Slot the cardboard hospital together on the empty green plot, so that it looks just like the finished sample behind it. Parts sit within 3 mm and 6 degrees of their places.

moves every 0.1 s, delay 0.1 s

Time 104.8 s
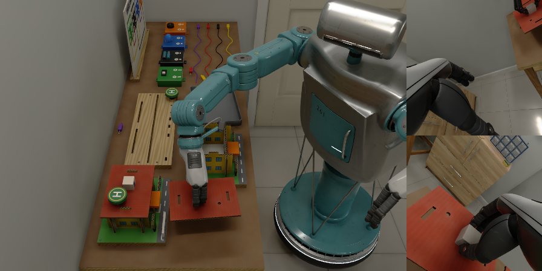C545 R494708407500600500508500400025t515526624i521566625m504566625e526670491 L597674370500600500587500549096t515512623i521394624m504394625e674671370

R503486519500513499500
R504492521500515499500
R504498524500518500500
R505501526500519500500
R506501526500518499500e492483530
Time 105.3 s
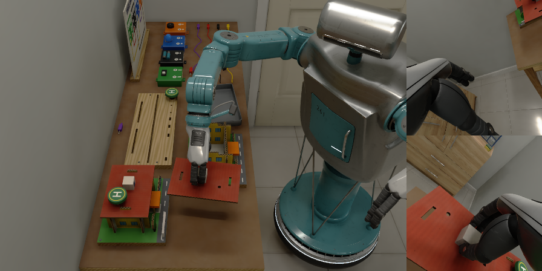C545 R496700418499600500481500402025t515526624i521566625m504566625e515662511 L597674370500600500587500549096t515512623i521394624m504394625e674671370

R505501525500518499500
R505501525500519499500
R505500525500519499500
R504500525500519499500
R504501525501519500500
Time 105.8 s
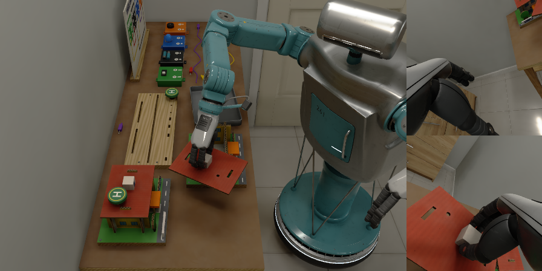C545 R498701431500600499449499414025t515526624i521566625m504566625e512654526 L597674370500600500587500549096t515512623i521394624m504394625e674671370

R505501525501518500500
R505500525500518500500e503488513
R504500525500519499500e503489513
R504500525501519499500e503490512
R504501525501518500500e503491511
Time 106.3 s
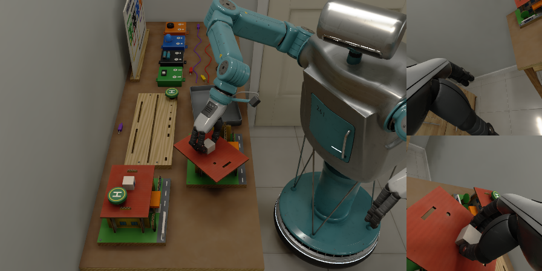C545 R501701445500600499422500437025t515526624i521566625m504566625e513648534 L597674370500600500587500549096t515512623i521394624m504394625e674671370

R505501525501518500500e504490509
R505501525500519500500
R504500525500519500500
R504501526501519500500
R504501525501519499500
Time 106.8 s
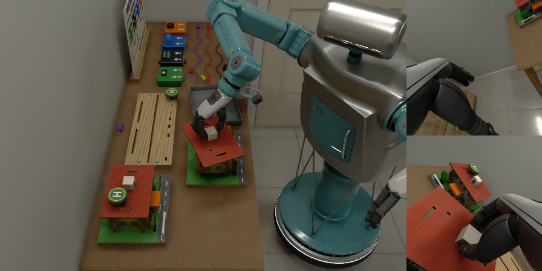C545 R503702459500600499406499467025t515526624i521566625m504566625e514644540 L597674370500600500587500549096t515512623i521394624m504394625e674671370

R504502524500518499500
R504509524500517500500
R504516520501514500500
R502520511501509500500
R501519504e498504496
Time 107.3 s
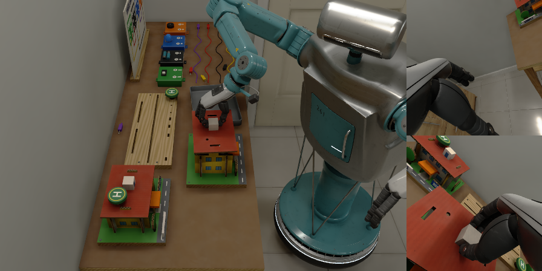C545 R505705472500600499400500499025t515526624i521566625m504566625e514643543 L597674370500600500587500549096t515512623i521394624m504394625e674671370

R501511501
hold
hold
hold
R499501500
R499503500499500500500
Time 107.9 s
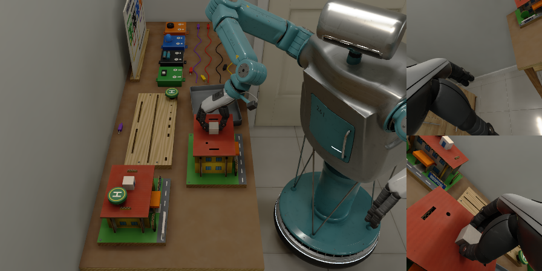C545 R505710473500600500400500502025t515526624i521566625m504566625e514645542 L597674370500600500587500549096t515512623i521394624m504394625e674671370

R499505501498501500500
R500505501t503517496m500496499
R500505500
R500506500
R500506500
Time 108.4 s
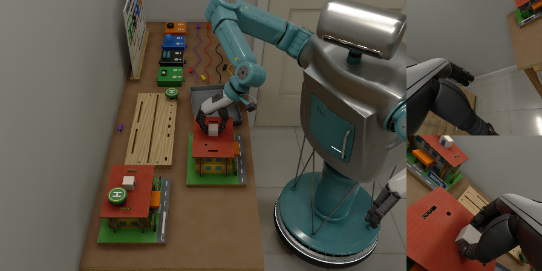C545 R505713473500600498400500503025t516526624i521566625m504567625e513646542 L597674370500600500587500549096t515512623i521394624m504394625e674671370

R500506500
R500506500
R500500500
hold
hold
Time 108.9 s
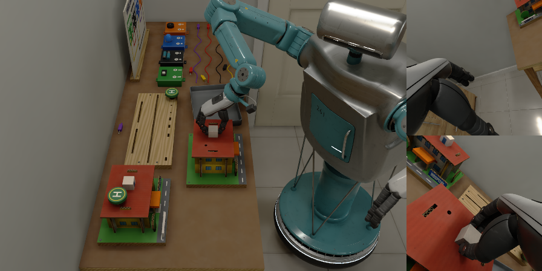C545 R505714473500600498400500503025t516526624i521566625m504567625e513647542 L597674370500600500587500549096t515512623i521394624m504394625e674671370

hold
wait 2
R500500500
R500495500
R500491500
R500493500
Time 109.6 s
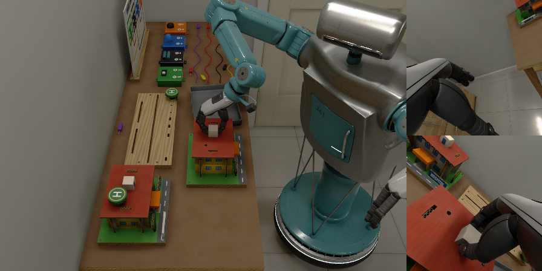C545 R505713473500600498400500503025t516526624i521566625m504567625e513647542 L597674370500600500587500549096t515512623i521394624m504394625e674671370

hold
Rt501516495m500495498
hold
hold
R500501500501499500500
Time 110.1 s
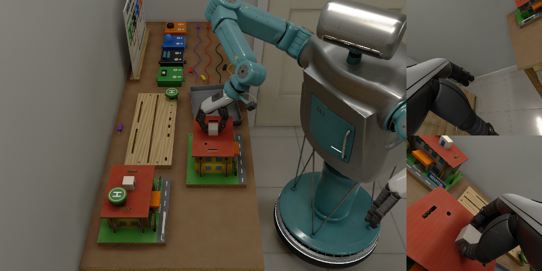C545 R505712473500600498400500503025t516526624i521566625m504566625e513646542 L597674370500600500587500549096t515512623i521394624m504394625e674671370

R501502500501498500500
R501503500501498500500
R500505500
R500506500
R500506500
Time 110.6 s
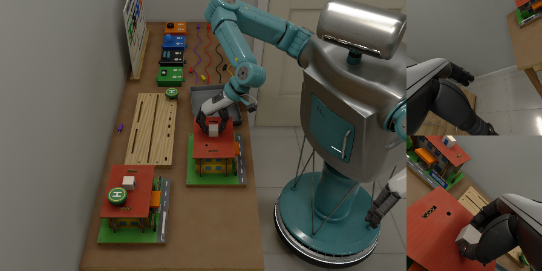C545 R505713473500600500400500500025t516526624i521566625m504566625e513647542 L597674370500600500587500549096t515512623i521394624m504394625e674671370

R500505500
R500505500
hold
hold
R500501500
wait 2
R500500500t500508498i499494498m500498499
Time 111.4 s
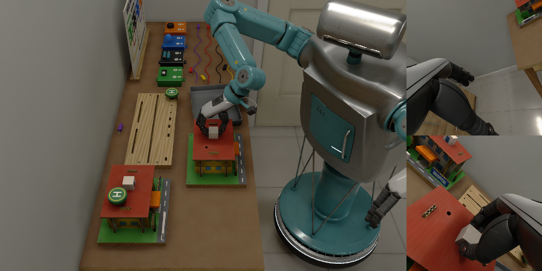C545 R505716473500600500400500500025t516526624i521566625m504566625e512648542 L597674370500600500587500549096t515512623i521394624m504394625e674671370

Rt500499500i500499500m500499500
Ri500501500m500501500
Rt500499500i500502500m500502500
Rt500499500i500503500m500503500
Rt500498500i500503500m500503500
R500499500m500502500
R500492500t500493500i500507500m500507500
R499482500t500488500i500512500m500512500
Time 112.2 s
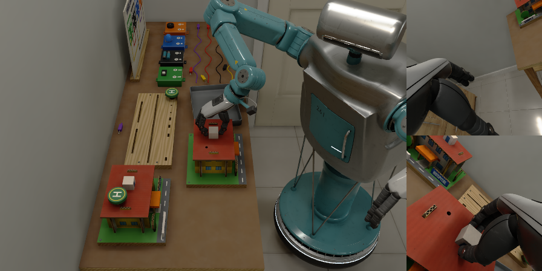C545 R505715473500600500400500500033t516522624i521570625m504570625e512648542 L597674370500600500587500549096t515512623i521394624m504394625e674671370

R495479510500499500500t500486500i500515500m500515500
R489482522500498500500e505493532
R483494534500497500500
R480506541500496500500
R478513544500496500500
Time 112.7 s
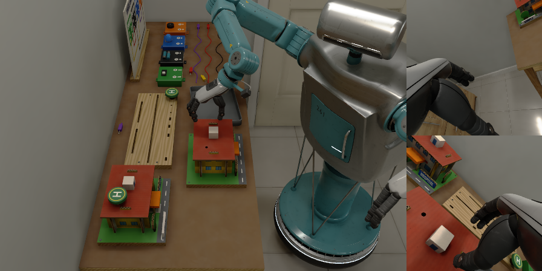C545 R500708484500600499400500497063t516508624i521586626m504586625e514646554 L597674370500600500587500549096t515512623i521394624m504394625e674671370

R478514544500496500500
R478514544501496500500e513524549
R478514544501496500500e518522548
R478513544500496500500
R479514544500496500500
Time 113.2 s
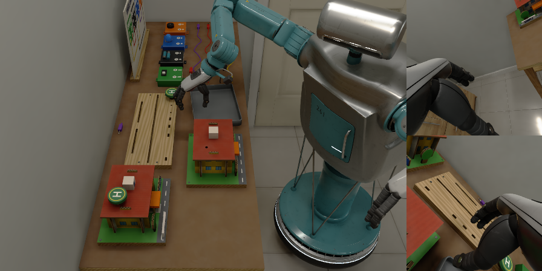C545 R488716508500600500401500489064t516507624i521586626m504586625e520658581 L597674370500600500587500549096t515512623i521394624m504394625e674671370

R478514544500496500500
R478514544500496500500
R478514544501496500500
R478513544501496501500
R479512542500496501500
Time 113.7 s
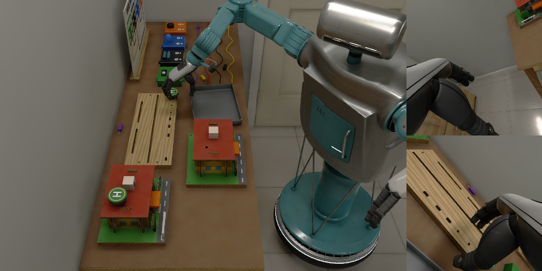C545 R476723531501600500402501481064t516507624i521586626m504586625e533674600 L597674370500600500587500549096t515512623i521394624m504394625e674671370

R481512540500496500500
R484510532500497500500
R489507522
R494503511501499500500
R498501504
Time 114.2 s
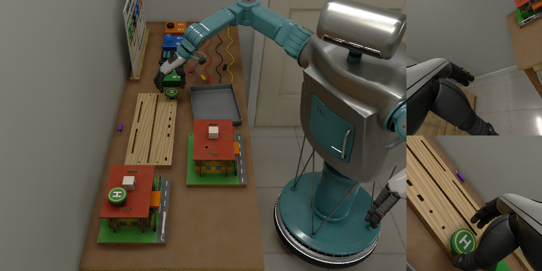C545 R467728548501600500403500476064t516507624i521586626m504586625e542681607 L597674370500600500587500549096t515512623i521394624m504394625e674671370

hold
hold
R500506500
R499512500499500501500
R499514499
R500512500500500500500
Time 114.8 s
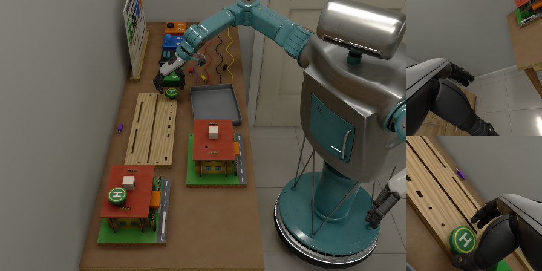C545 R467731549500600500403500475064t516507624i521586626m504586625e542681607 L597674370500600500587500549096t515512623i521394624m504394625e674671370

hold
R501502500
hold
hold
Rt500504500i500498500m500497500
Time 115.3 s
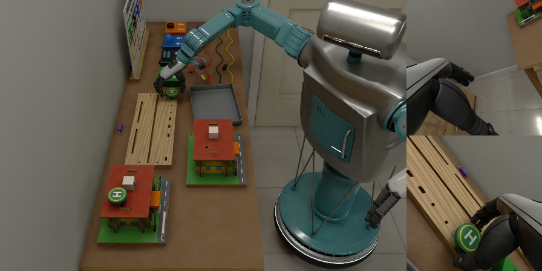C545 R467734549500600500403500475064t516507624i521586626m504586625e542681607 L597674370500600500587500549096t515512623i521394624m504394625e674671370

Rt500506500i500495500m500495500
Rt500506500
Rt499505500i500495500m500495500
Rt499504500i500495500m500495500
Rt500504500i500495500m500495500
Rt500504500i500495500m500495500
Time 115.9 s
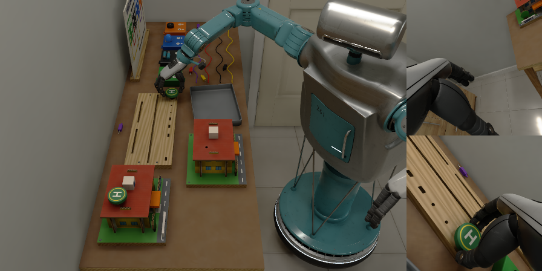C545 R467734549500600500403500475050t515515624i521580626m504579625e542681607 L597674370500600500587500549096t515512623i521394624m504394625e674671370

Rt500499500i500500499m500495500
Rt500501500i500499500m501500500
Rt501507499i500496499m500499499
Rt501515498i500491499m500498499
Rt501517498i499489499m500495499
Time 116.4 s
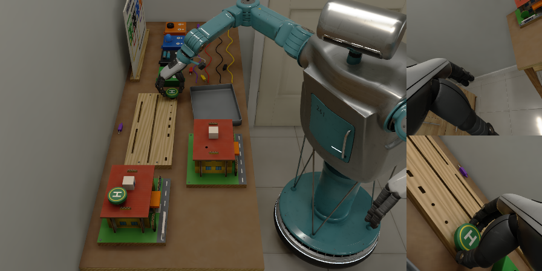C545 R467734549500600500403500475047t515515624i521577625m504577625e542681607 L597674370500600500587500549096t515512623i521394624m504394625e674671370

hold
R499498500t501516497i499488498m500494499
R499490500
R500479499
R502468495i500489498
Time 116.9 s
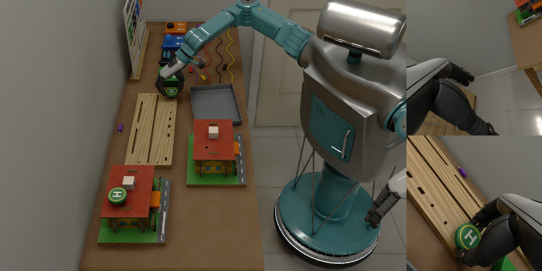C545 R467732548500600500403500475044t515517624i521576625m504576625e542681607 L597674370500600500587500549096t515512623i521394624m504394625e674671370

R504461490
R507462479
R511468469
R514477460
R516485455
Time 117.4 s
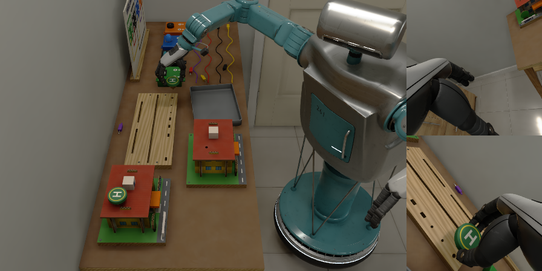C545 R470714540500600500403500475044t515517624i521576625m504575625e538677604 L597674370500600500587500549096t515512623i521394624m504394625e674671370

R517490453e477476478 Le500500501
R518490452
R518489452
R518490452
R517490452
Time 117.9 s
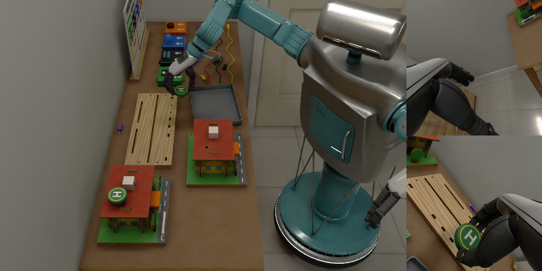C545 R479707515500600500403500476044t515517624i521576625m504575625e525664591 L597674370500600500587500549096t515512623i521394624m504394625e675671370

R517490452e482473459
R517490452
R517489452
R518490452
R518490452
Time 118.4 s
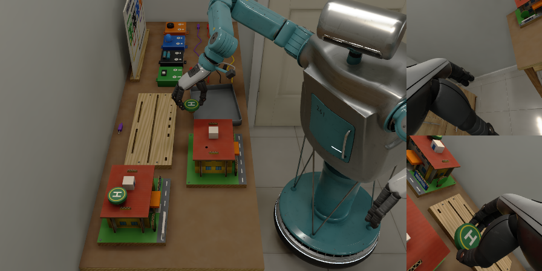C545 R489702489500600500403500476044t515517624i521576625m504575625e516651569 L597674370500600500587500549096t515512623i521394624m504394625e674671370

R518490452e497482453
R516494454e500485453
R514507460e499495458
R511520469e497504467
R506524483
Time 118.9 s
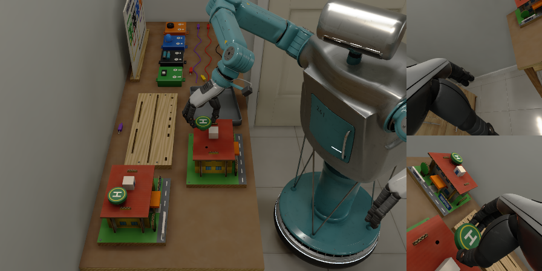C545 R498699464500600500403500476044t515517624i522576625m504575625e514644543 L597674370500600500587500549096t515512623i521394624m504394625e674671370

R503520494
R501512499
hold
hold
hold
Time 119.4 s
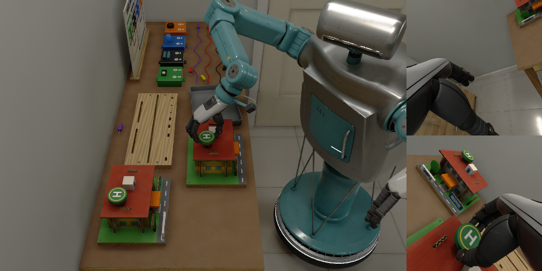C545 R500708460500600500403500475044t515517624i522576625m504575625e513647538 L597674370500600500587500549096t515512623i521394624m504394625e674671370

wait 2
R500502501500501500500
R500504501500502500500
R500506500
R500506500
R500506500
